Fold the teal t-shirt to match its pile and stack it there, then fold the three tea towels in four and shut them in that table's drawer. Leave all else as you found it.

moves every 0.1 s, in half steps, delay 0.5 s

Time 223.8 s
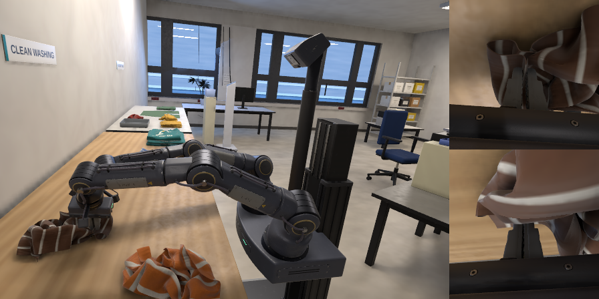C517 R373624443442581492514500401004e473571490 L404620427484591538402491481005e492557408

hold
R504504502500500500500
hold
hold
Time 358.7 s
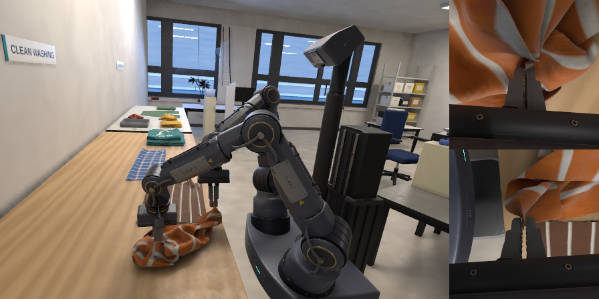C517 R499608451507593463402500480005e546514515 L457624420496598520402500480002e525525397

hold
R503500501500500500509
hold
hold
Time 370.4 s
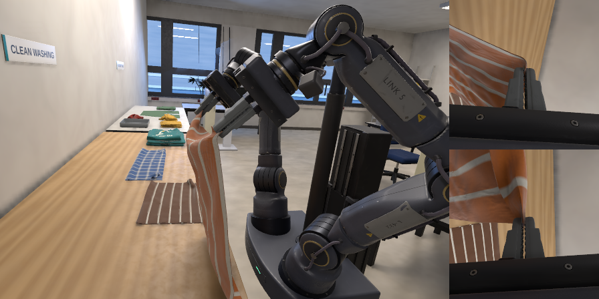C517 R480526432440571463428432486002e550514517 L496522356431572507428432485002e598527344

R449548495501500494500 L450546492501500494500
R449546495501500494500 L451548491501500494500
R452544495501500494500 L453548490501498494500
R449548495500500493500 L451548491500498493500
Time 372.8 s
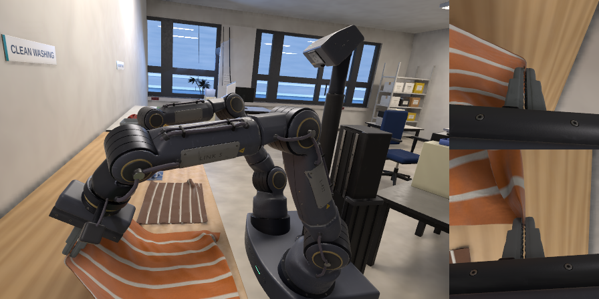C517 R421579420457584466415450483002e508523489 L437575344448584511415450483002e537519375

R504498500
hold
hold
hold
hold
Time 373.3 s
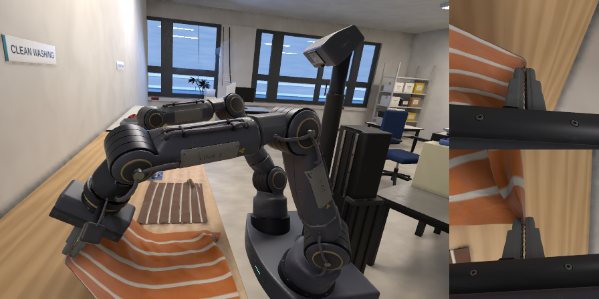C517 R421579420457584466415450483002e508523489 L437575344448584511415450483002e537519375

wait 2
R517496504501500497500 L517496504501500497500
R533494507503500493500 L535494506503500493500
R552492512502500489500 L551494510502500489500
R564494514501500487500 L562496512501500487500
R569498515503500486500 L569498515500500486500
R568502514506500487500 L569498515500500486500e542482506
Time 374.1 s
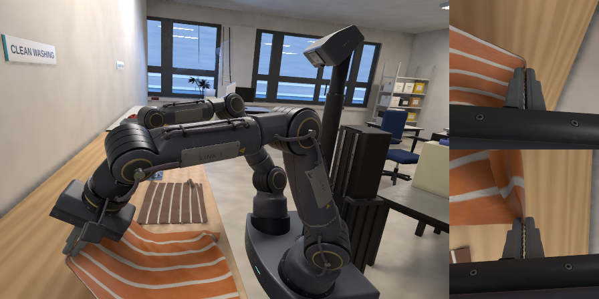C517 R422579420458584467415450483002e509523489 L438575344448585511415450483002e538519375

R565506513506500487500 L569504515500498486500e540484507
R566508515506502487500 L571508514499498487500
R567510516506502487500 L571510514499498487500
R567512516506502487500 L568510514500500486500
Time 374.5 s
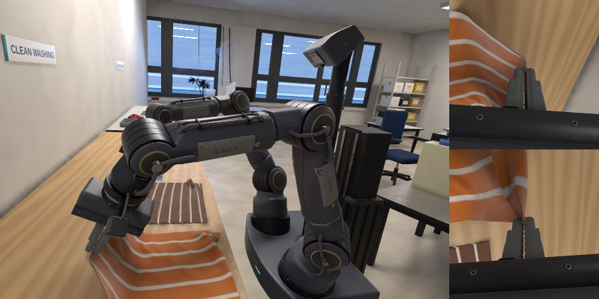C517 R432578423463587468412456482002e513520491 L448574345454588512412456482002e543516375

R564518514506500487500 L565516513499500484500
R562522512506500487500 L565524513499500484500
R561526513506500487500 L562530515499498484500
R559530514506502487500 L560534516500498486500
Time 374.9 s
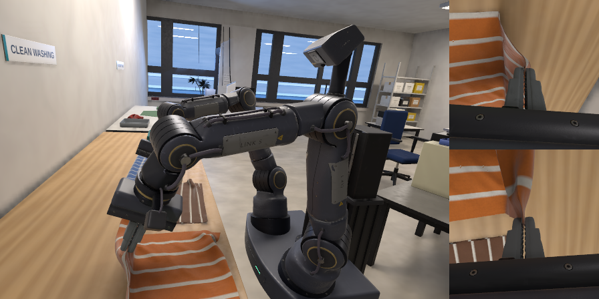C517 R448580426472592472408467481002e521516496 L464576349463592511408466481002e557512375

R558534513506500487500 L556538514499500487500
R557536511507500488500 L554538511499500487500
R554540511507500488500 L551542510499500487500
R550544511505502490500 L549544509500500488500
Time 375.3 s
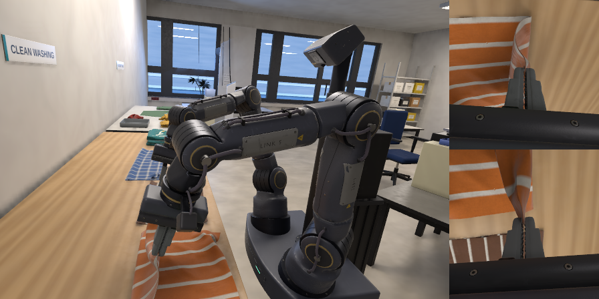C517 R460585429481595476405476480002e525515498 L477581352473596511405476481002e565511372

R544546510505500490500 L543548508498500489500
R543548508505500490500 L541548509498500489500e500500504
R532538506505500492500 L531540508499500491500e495498510
R520526506 L520528506498500494500e493498507
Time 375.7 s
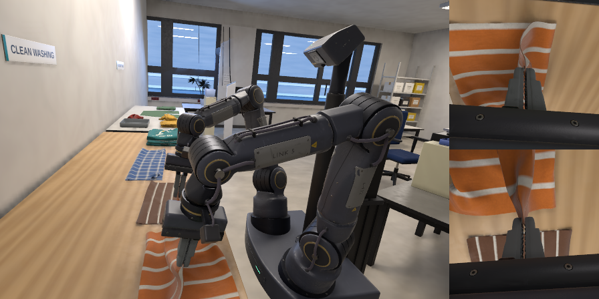C517 R471591431488597480403484480002e527514500 L487588354481598510403484480002e570512369

R509512504501500497500 L511514502
R506504501
hold
hold
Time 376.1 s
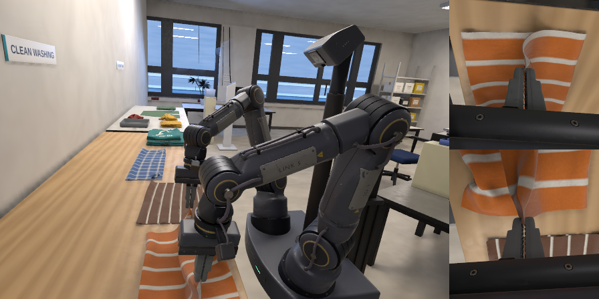C517 R479601432495599484402491480002e528514499 L495598355489599509402491480002e573512367

R501498502
hold
R504502502 L506502501
R512508504502500499500 L513510501
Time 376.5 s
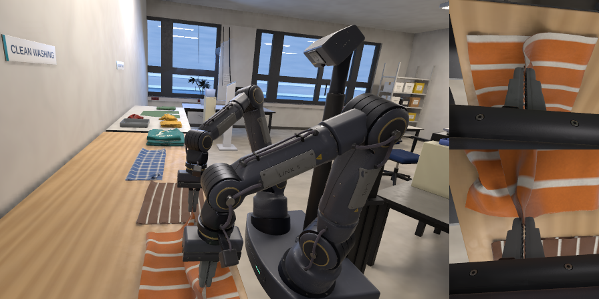C517 R481604433496599485402493480002e527514499 L497601356491599509402493480002e572512368

R523516507 L524518504501500497500
R533524507503500498500 L530526507500500496500
R540530510505500497500 L537530510
R541532509 L540534510498500497500
R541530509503500498500 L540534507498500497500
R538528511505500497500 L539534509497500495500
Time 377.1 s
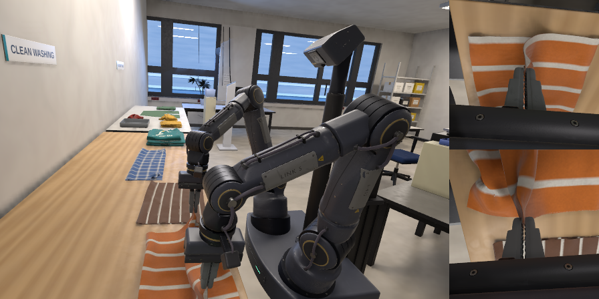C517 R483605433497599485402494480002e527514499 L498602356491599509402493480002e573512367

R536526512505500497500 L538534507497500495500
R538526511505500497500 L539534509497500495500
R537528510505500497500 L536534508497498495500
R533532510505500497500 L530538507497500495500
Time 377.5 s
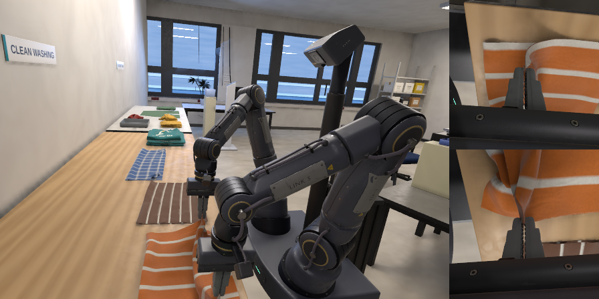C517 R490611435498599488402495480002e528514499 L506609358494599508402495480002e577513363

R523532509505500497500 L522538505495500496500
R513526509 L514528503
R508518505503500501500 L508518502
hold
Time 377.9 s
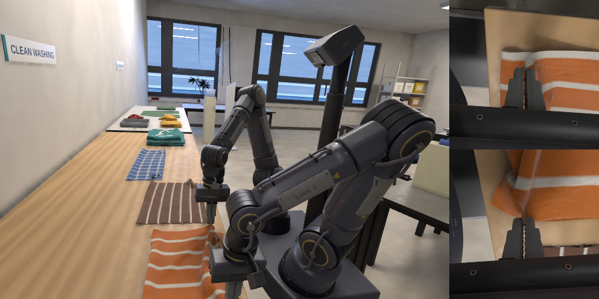C517 R499618437500600492402499480002e529514498 L514617359497600506402498480002e580514361

hold
hold
hold
hold
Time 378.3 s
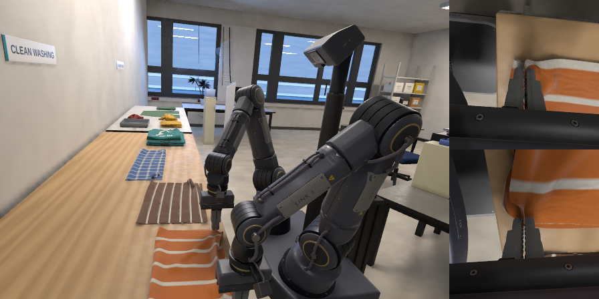C517 R501623438501600494402500480002e527514496 L517623360499600504402500480002e576513364

L499500503
hold
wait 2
R505504504502500499514 L506500501500500500515
R508504505502500499519 L509500504500500500522
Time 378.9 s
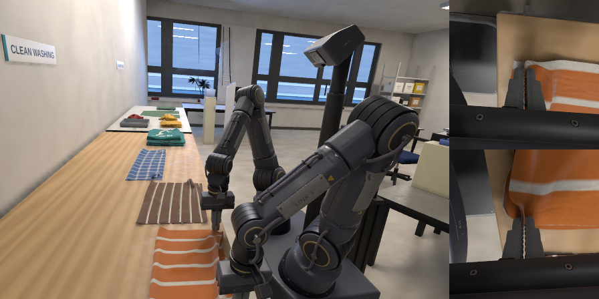C517 R501623438501600494402499480002e527514495 L517624360499600504402500480002e575513365

R510502505 L512496504
R510494505502500499522 L512490504500500500523
R508472505502498499500 L507472503
R501448502501496502511 L501450502500498500508e554530439
R498438504500496504500 L496434500498492501500e556536436
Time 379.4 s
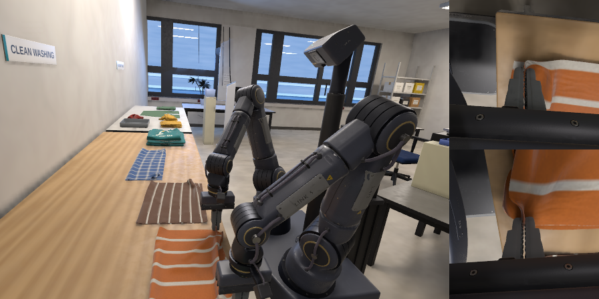C517 R502623438501600494402500480002e527514495 L517624360499600504402500480002e575512365

R492440505498496508500 L494432499498482501500
R487450509498498511500 L491438501498472504500
R480460510499500513500 L489448505499466506500
R475468513499502513500 L484458505499464506500
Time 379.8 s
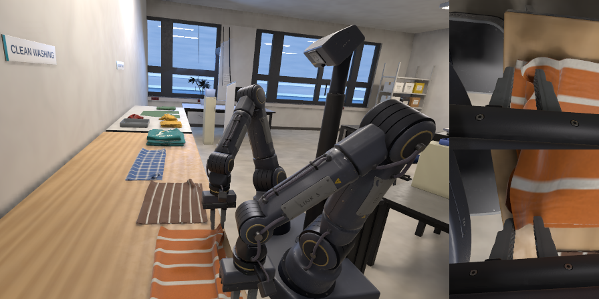C517 R503621439501600495402500480024e529513497 L519622361499600504402500480025e581515359

R471472514498502515500 L480462506500462504505
R466476517498502515500 L474464507500462504500
R463480516498502515500 L474466507499462506503
R463484516498504515500 L473466510499462506500
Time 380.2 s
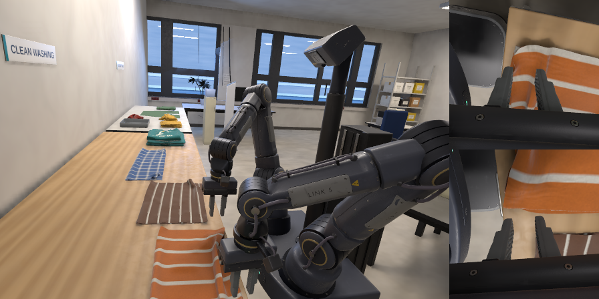C517 R501608440495600494403494477026e537513505 L517607361496600503406497466027e592522348

R465486515498504515500 L473462510499462506500
R463486516498502515500 L472460508500464504500
R460486516498500515500 L470458509503462505500
R460488516498500515500 L469460510506462506500
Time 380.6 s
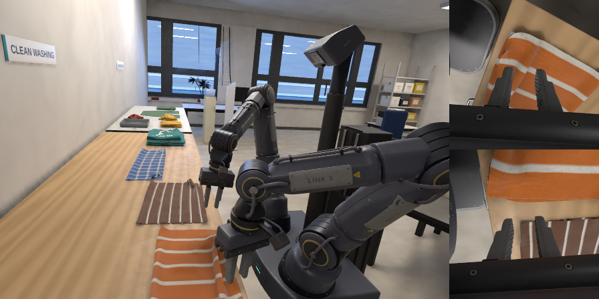C517 R495603442486599493404485478026e540513508 L513600361493600501417495445027e592521349

R458488515499500517500 L465460513504464507503
R456490516501502516500 L462460515503464505500
R451492517501502516500 L459458517503462505504
R451494517498500515500 L456458516505464504500
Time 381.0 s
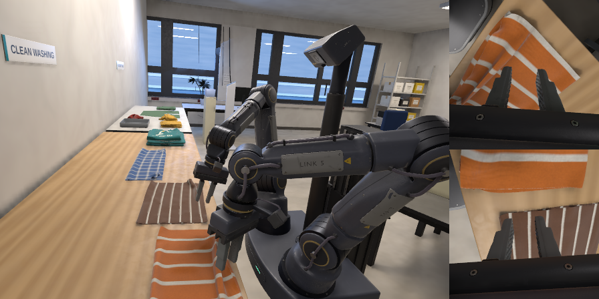C517 R487600445475597492405474481026e542513510 L507593363489599498435491424030e589519352

R451492517498500515500 L454460517506464506500
R462494515499500513500 L465470515503472505500
R476496511 L478478510502480503500
R492498505500500504500
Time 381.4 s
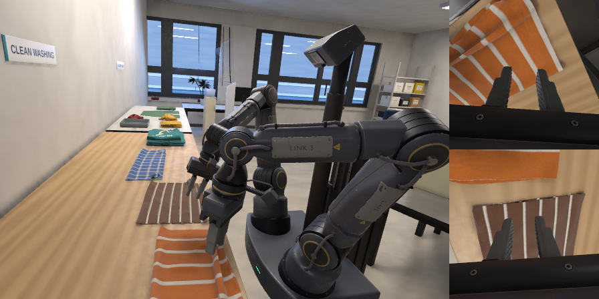C517 R478598448465593491409464481026e543513511 L500584365486599498458492410030e585516356

R498498501 L500496500
hold
hold
hold
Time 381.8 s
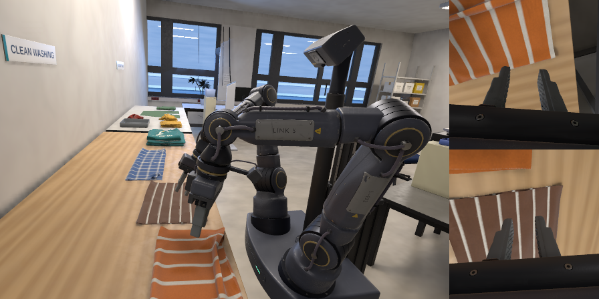C517 R468597452455589490413454482026e542513511 L490576369483599497483494402034e577513363

hold
hold
L504498500
hold
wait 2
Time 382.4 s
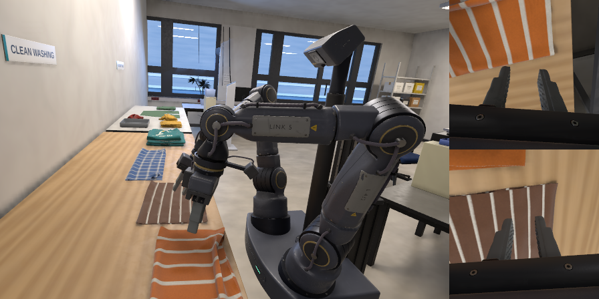C517 R467597452454588491414453482026e542513511 L489576369483599497485494401034e577513363

B498500500
B492499500
B483496500
B473494500
B465493500
B456491500
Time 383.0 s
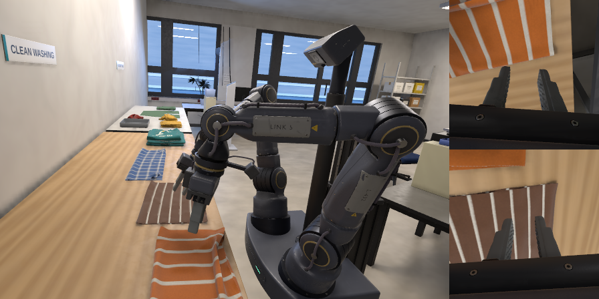C517 R467597452454588491414453482026e542513511 L490576369483599497485494401034e577513363

B449489501
B443488501
B438488500
L500500500 B432487500
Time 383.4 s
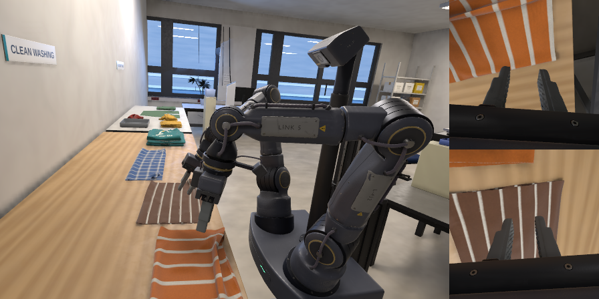C517 R474597455454588491414453482026e552513515 L497576372483599497485494401034e587513366

B430486501
B428485501
B429485500
B429485500
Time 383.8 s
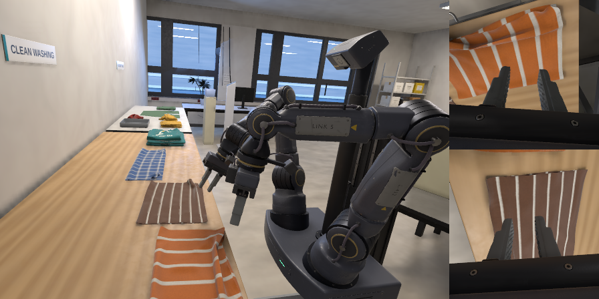C517 R492597462454588490414453482026e567513521 L515575379483599497485494401034e603513373

B432486501
B435487501
B440488500
B445489500
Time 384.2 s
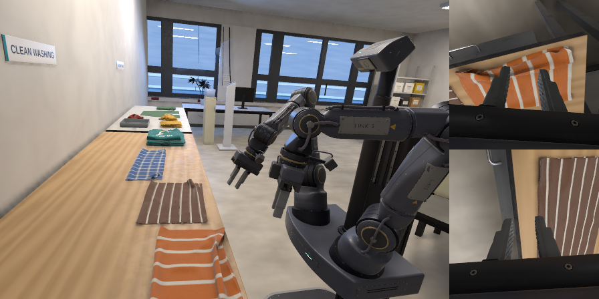C517 R519596474454588490414453482026e593513532 L542575390483598497486494401034e629513384

B453490500
B460492500
B468493500
B477495501
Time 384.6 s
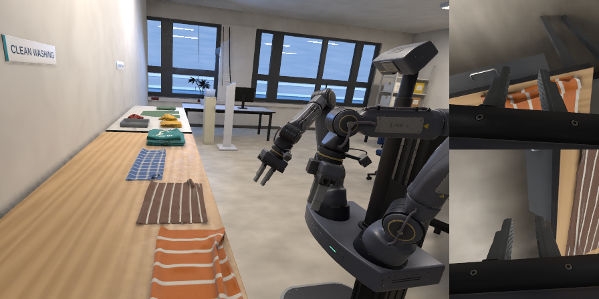C517 R545597485454588490414453481026e620513543 L568576401483598497486494401034e656513396

B487497500
hold
hold
hold
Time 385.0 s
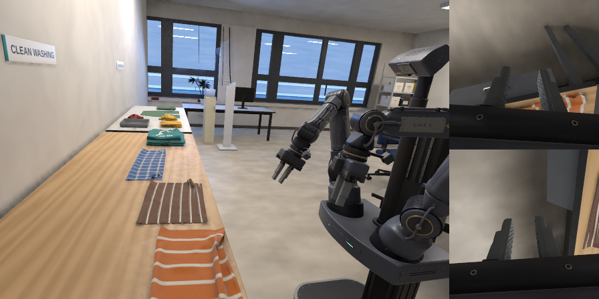C517 R566597494454588490414453482026e642513553 L589575410483598497486494401034e678513405

hold
hold
R498502497504492502500
R493506493509484504500
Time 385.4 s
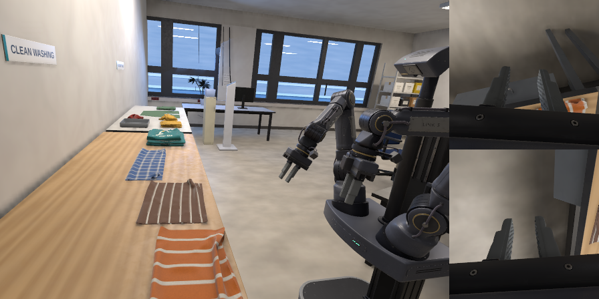C517 R571597496454588490414453481026e645513554 L594576412483598497486494401034e681513407

R487510487513476506500
R485512484517472508500
R484516482520468509500
R485518481519468507500
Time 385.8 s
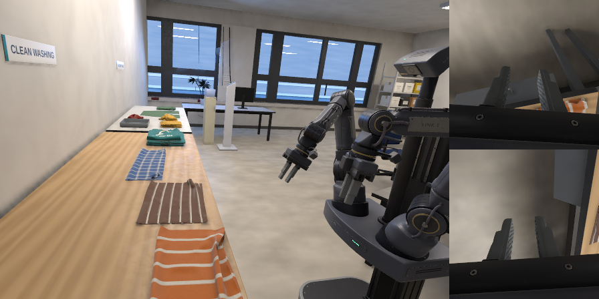C517 R570597495454588490414453481026e645513554 L593576412483599497486494401034e681513407

R485518484517468508500
R485516484517468508500
R485516484520468509500
R484516482520468509500
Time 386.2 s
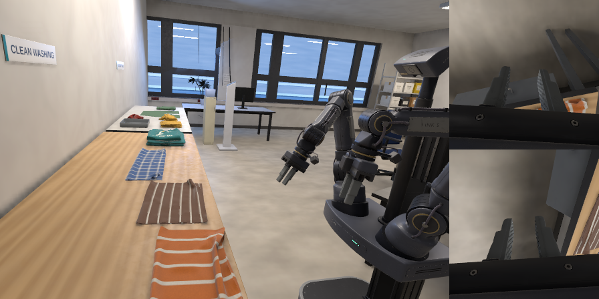C517 R567599492452587491421452461026e642513551 L593576412483599497486494401034e681513407

R483516480520468509500
R481516481517468508500
R480516480517468508500
R481516481517468508500
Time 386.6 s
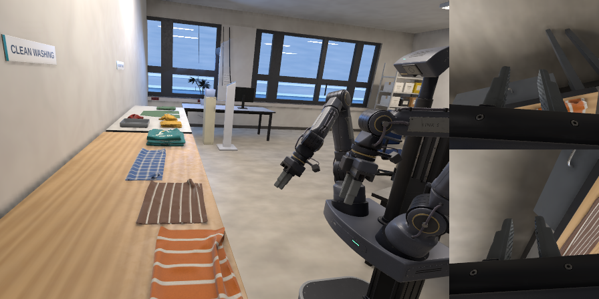C517 R563604488449585491437456436026e635513546 L593576412483599497486494401034e681513407

R483516480520468509500
R484516479520468509500
R483516477520470509500
R482516479521470508500
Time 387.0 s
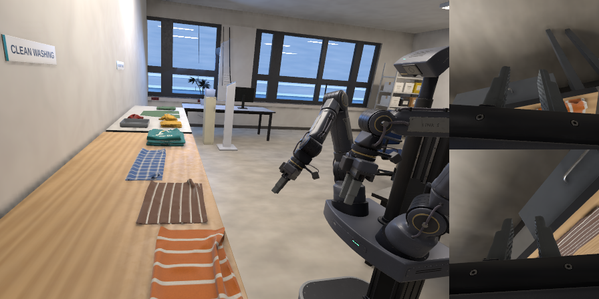C517 R560607484446584490455462420026e631514542 L593576412483599497486494401034e681513407

R483516480521470508500
R483516480521470508500
R482516479523470509500
R482516479523470509500
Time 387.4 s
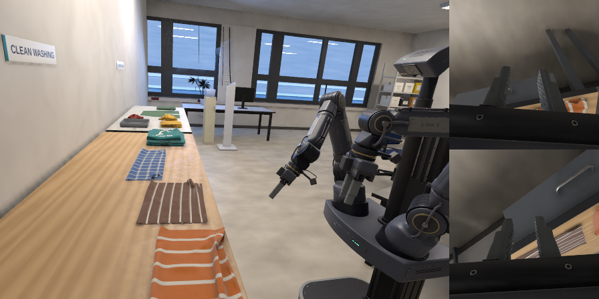C517 R555611479443582489479473406026e625516536 L593576412483599497486494401034e681513407

R484516479523472509500
R483516477520472509500
R483518477521470508500
R482518479523470509500
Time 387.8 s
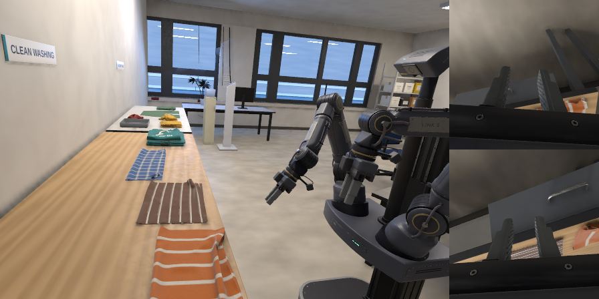C517 R552614475441580490499486401026e621517532 L593576412483599497486494401034e681513407

R482518479523470509500
R483518477521470508500
R482518479521470508500
R482518479523472509500
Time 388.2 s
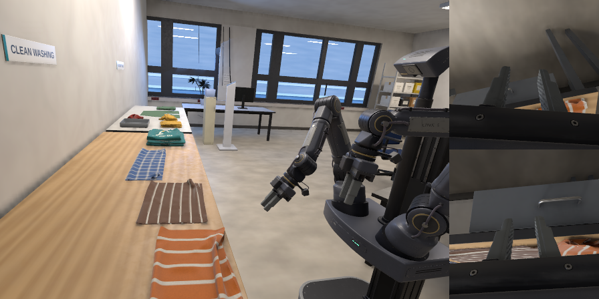C517 R548618471439578490520503402026e617520526 L593576412483599497486494401034e681513407

R480518477521472510500
R482518479523472509500
R483518480524472508500
R483518477525472510500
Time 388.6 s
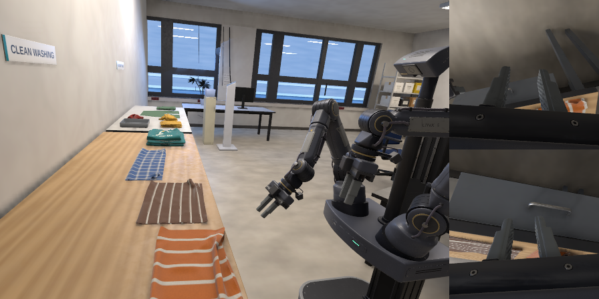C517 R544622466436576489540520411026e613523521 L593576412483599497486494401034e681513407

R482520479525474510500
R480520480525474510500
R478520481525474510500
R478522481525474510500
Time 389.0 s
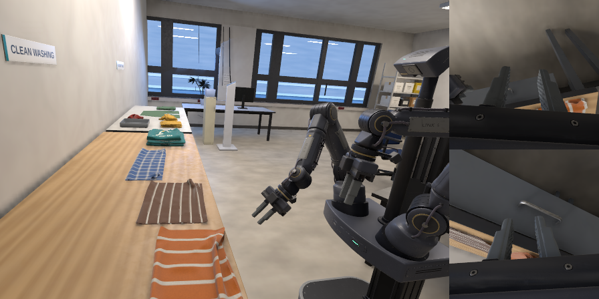C517 R539626461434574488555537425026e609527515 L593576412483599497486494401034e681513407

R478520481524474511500
R478518481524474511500
R478520481525474510500
R480520480524474508500
